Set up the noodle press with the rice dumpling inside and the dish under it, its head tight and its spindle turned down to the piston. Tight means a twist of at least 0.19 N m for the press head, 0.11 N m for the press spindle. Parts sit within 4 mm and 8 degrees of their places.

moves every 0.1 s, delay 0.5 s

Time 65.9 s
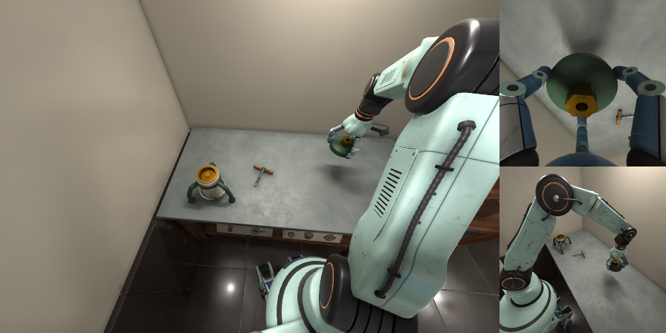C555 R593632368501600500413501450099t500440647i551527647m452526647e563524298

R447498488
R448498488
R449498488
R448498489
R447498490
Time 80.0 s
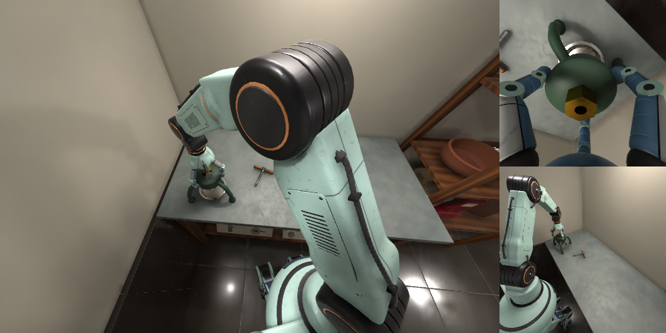C555 R456641339500600500400500502099t500440647i549527647m452531647e510529291

Rt500495500i503501500m496501500
Rt500490499i508505500m490503500
Rt500490500i511507500m488504500
Rt500494500i508506500m491502500
Ri503503499
Rm499499500
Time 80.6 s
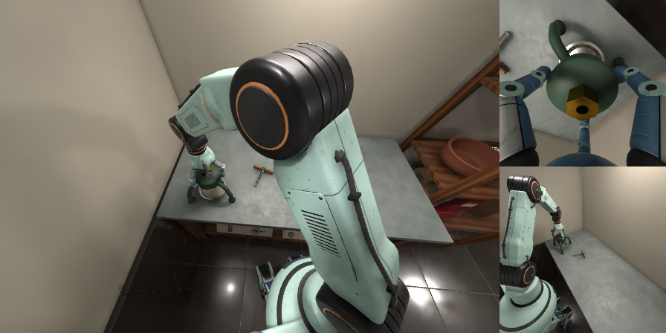C555 R457641339500600500400500504105t500438647i552529647m450533647e510529291

Rt500501500
R500497500
R500494500
R500486500
R500477501
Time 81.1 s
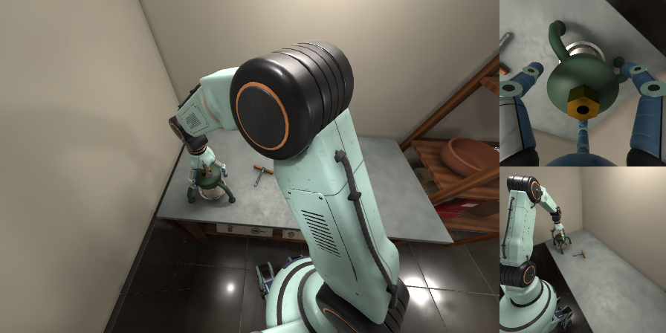C555 R457641339500600500400500504126t500428647i561536646m439536647e510529291

R499474500
R499478499
R500486499
hold
R500499501
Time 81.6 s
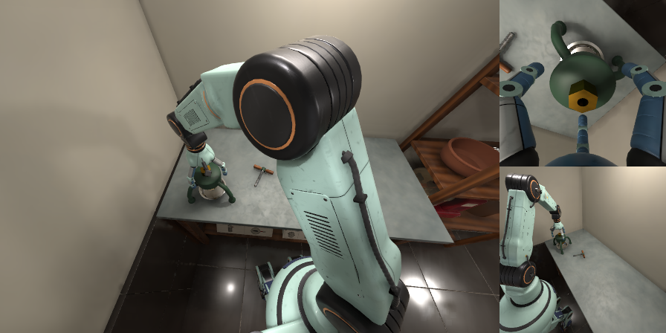C555 R457635339500600500400500504126t500429647i561536646m439536647e512527289

hold
hold
hold
hold
hold
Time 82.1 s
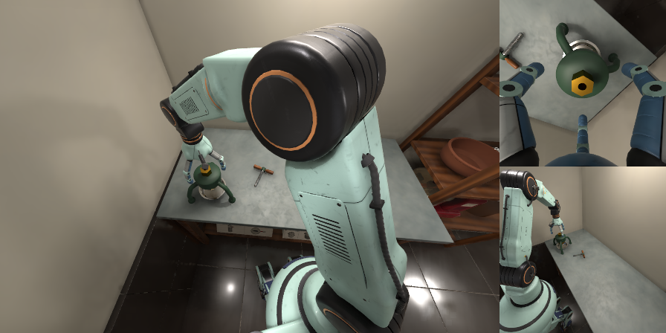C555 R457629339500600500400500504126t500429647i561536646m439536647e514525288

R507500503500497500500t500512500i489493501m510494500
R516501507500493500500
R530504513500487500500i489494500m509494500
R541508518500481500500t500504500i491494500m509494500
R546510521500478500500t500503500i490494500m510494500
R546510521500478500500t500505500i490494500m510495500
R547510521500478499500t500508500i490494500m510495500
R549511522501478499500t500509500i496498500m504498500
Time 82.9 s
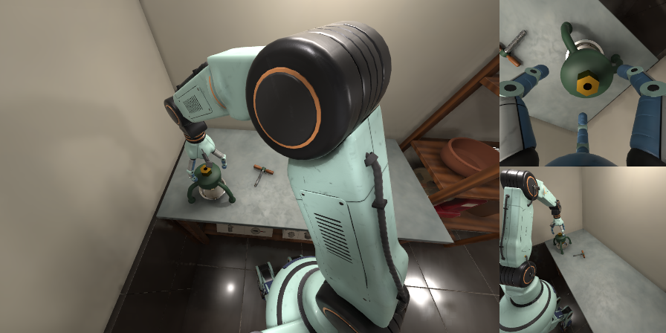C555 R461629341500600500400500497105t500440647i552530647m447531647e517524288

R548513521501478500500t500509500i496498500m504497500
R546516519500477500500t500502500i498499500m501499500
R543520518500476499500t500503500i492496499m508496499
R542526517501475499500t500505500i499499500m502499500
R535534514501476499500
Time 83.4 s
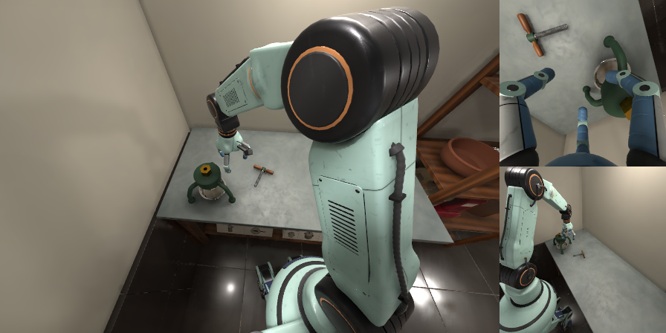C555 R486634353500600500409500458078t500448647i538522647m461523647e526523293

R526540511500477499500t500502500i500500499m501499500
R515538507500481500500t500502500i501501500m499500500
R508532504501487500500i501501500
R503517501501494500500m499501500
R501506500
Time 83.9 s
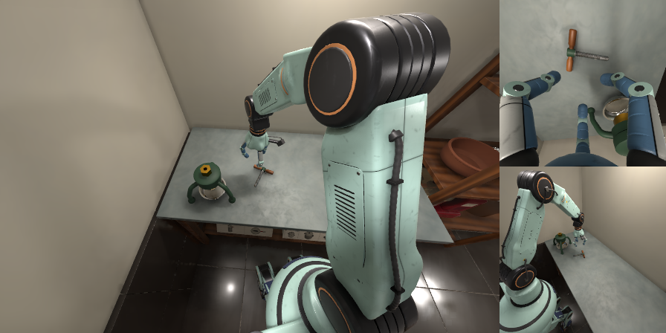C555 R510646363499600500436499423065t500456647i534519647m466520647e533528302

R500501500
hold
R499501500
hold
hold
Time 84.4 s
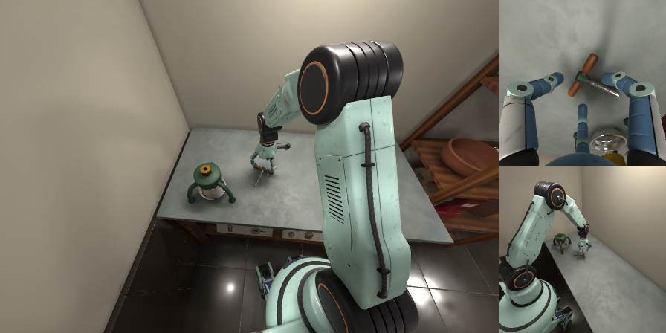C555 R516661365499600499458499409065t500459647i535520646m465520647e533534309

hold
R499504499
R499509499
R499514499
R499517500
R499518500
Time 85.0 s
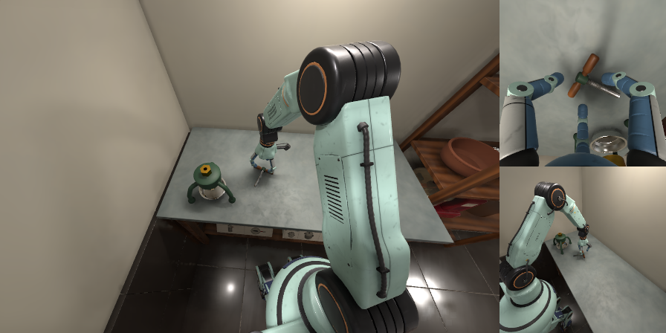C555 R516662365500600500457500410065t500459647i535520646m465520647e533534309

R499515500
R500509500
R501504499
R501502499
hold
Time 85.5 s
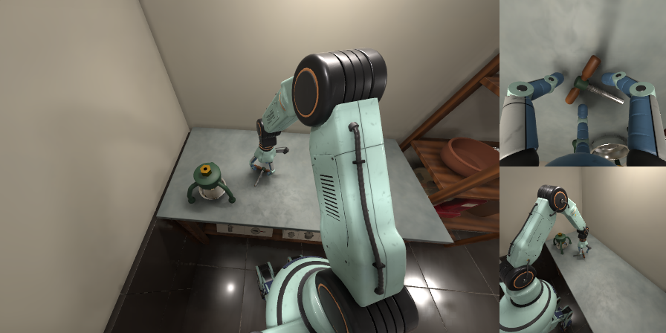C555 R516669365500600500457499410065t500459647i535520646m465520647e531539313

hold
R499500500
hold
hold
hold
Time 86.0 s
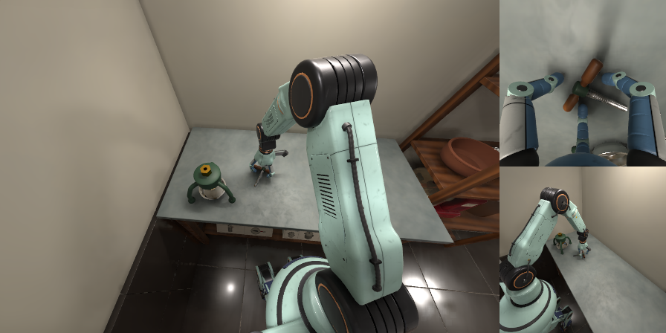C555 R516672365500600500457500410065t500459647i535520646m465520647e531540314

Rt500512500i490494500m510494500
hold
Rt500513500i490494500m511494500
Rt500513500i490494500m511494500
Rt500512500i490494500m511494500
Rt500513500i489494500m511493500
Rt500502499i494497499
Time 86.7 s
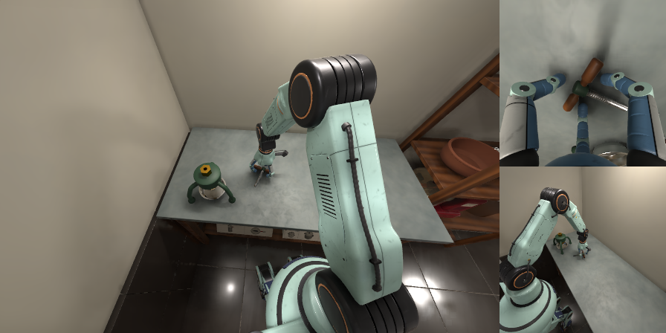C555 R516672365500600500457500410049t500468647i529516647m471517647e531540314

Rt500509495i491494494m510493494
Rt500518489i482488487m519488486
Rt500525486i476485482m525484480
R500496500
R500489500t500523487m523484482
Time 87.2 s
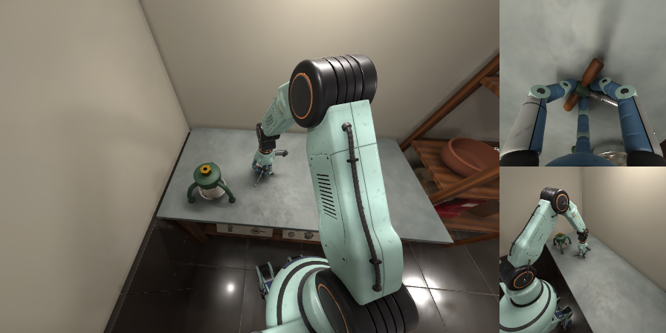C555 R516672365500600500457500410023t500480648i516511647m484511648e531540314

R499478500i478484484
R497466499
R495464498m522483483
R494472496
R496483497
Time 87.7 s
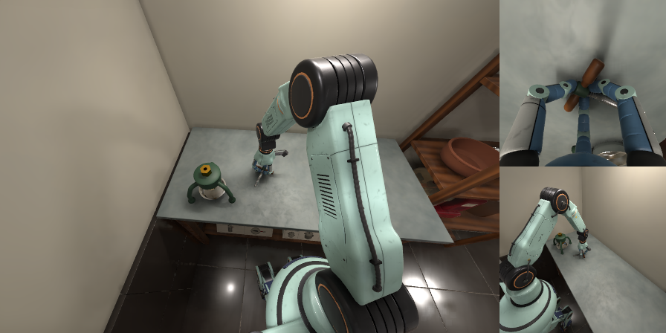C555 R516670365500600500457500410019t500482646i514510645m487510646e531539313

hold
hold
R500500500t500522488m521482483
hold
R498495499500500499500
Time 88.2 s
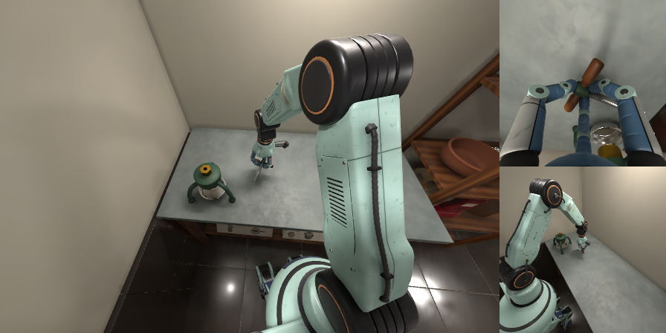C555 R513655364500600500457500410019t500482646i514510645m487510645e532531305

R496487498501500499500i479483484m521482483
R489476494505500498500
R480466488509500496500
R471460485512500494500
R465460484513500493500
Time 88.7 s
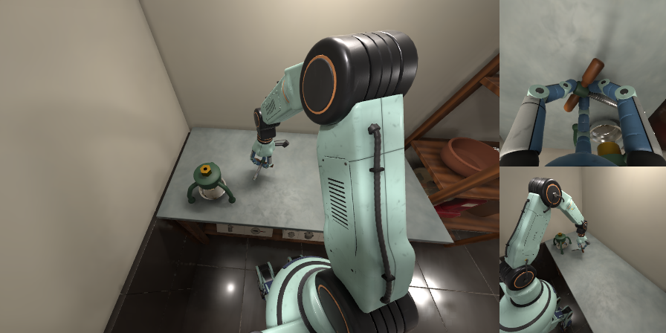C555 R513654363500600500457500410019t500481646i514510645m487510645e532530305

R463461484514501493500
R464461483514501493500
R464461482515500493500t500523487m520481483
R463461482516500493500
R462463482517501492500
